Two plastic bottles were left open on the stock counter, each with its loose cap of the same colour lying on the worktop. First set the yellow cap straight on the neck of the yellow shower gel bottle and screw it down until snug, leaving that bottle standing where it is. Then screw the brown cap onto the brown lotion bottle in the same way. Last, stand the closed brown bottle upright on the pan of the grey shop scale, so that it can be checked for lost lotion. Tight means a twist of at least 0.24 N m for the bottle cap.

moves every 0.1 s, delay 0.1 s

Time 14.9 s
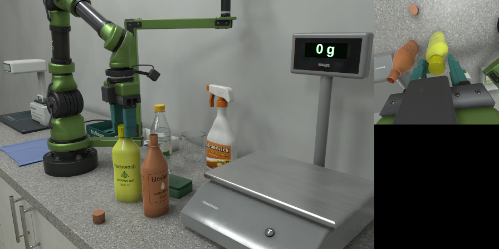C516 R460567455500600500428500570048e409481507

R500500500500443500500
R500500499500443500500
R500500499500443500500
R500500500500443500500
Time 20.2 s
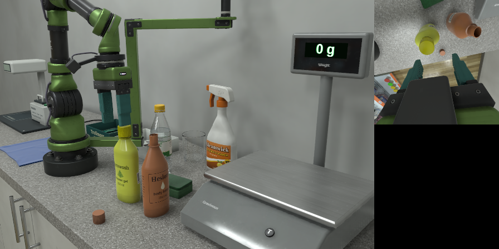C516 R457558446505599491574490433065e406480509

R486528468495477502500
R489540478501484504500
R492548486505491504500
R494550491507495505500
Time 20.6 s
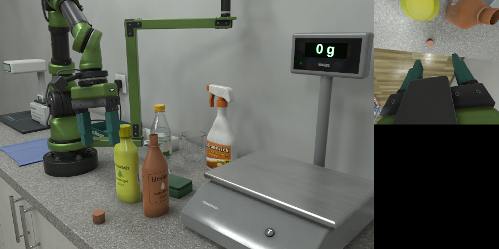C516 R451569431508599487592488464065e411481501

R495547493507496505500
R496540495506496504500
R496528496504498503500
R498517497503499502500
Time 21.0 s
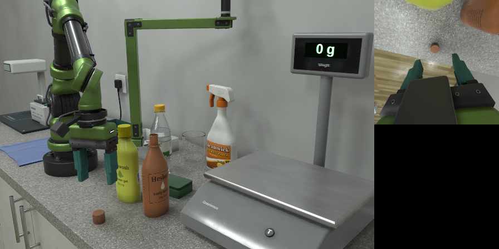C516 R449589428502600498595498470065e419487486

R499508499
hold
R500500500
hold
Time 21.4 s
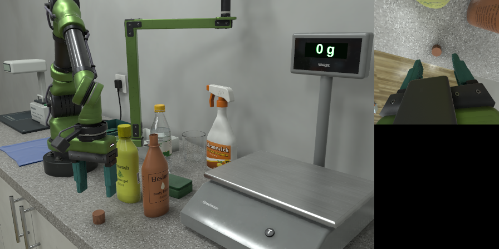C516 R448593427500600500596500471065e421489482

R500501500500500500497
R500506500
R500513500500500500490
R500523500
R500530500500500500496e511510486
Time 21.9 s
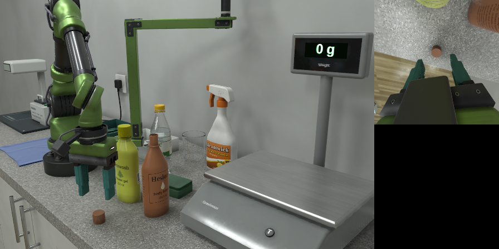C516 R448596427500600500596500471055e421489481

R500530501
R500525500
R500517500
R500510500
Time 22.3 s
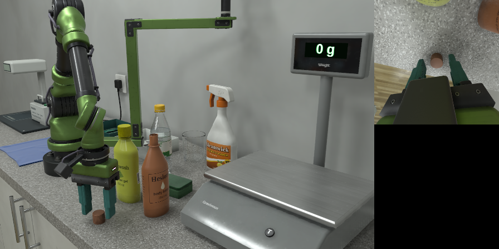C516 R448608427500600500596500471051e426494475

R500505500
hold
hold
R500500500500500500460
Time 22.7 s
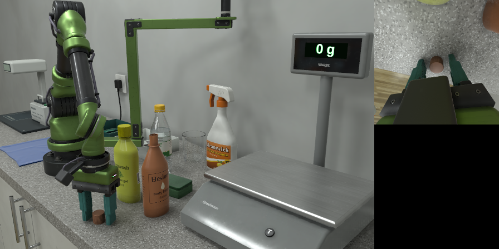C516 R448611427500600500596500471051e426495473

R500500500500500500460
R500500500500500500460
hold
R500499500500500500460
R500499500500500500471
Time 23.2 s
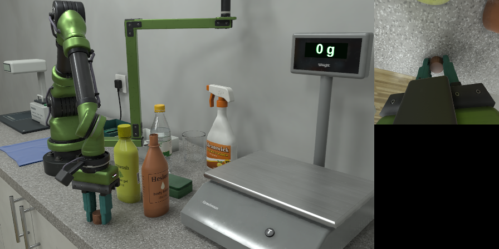C516 R448611427500600500596500471027e426495473

R500500500
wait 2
R501494500499500499500
R502486500498499499500
R504474501497498499500
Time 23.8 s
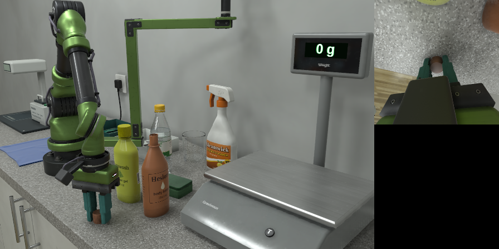C516 R448610427500600500596500471026e426494474

R506463502496498498500
R508453502496497497500
R510447503496496497500
R513445503496496498500
